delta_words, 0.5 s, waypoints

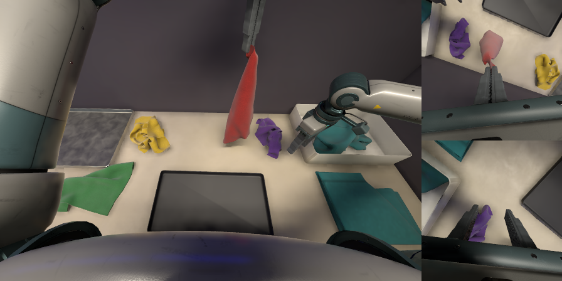R 339 499 313, 0 100 0, -88 0 -47, 60. L 105 201 461, 0 100 -1, -88 0 -47, 2. Base. Camera 679, 0 83 57, 100 0 0

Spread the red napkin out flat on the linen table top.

R right 1 tipaway 0 L right 12 down 32 near 1 tipaway 0 close 1 B500500500
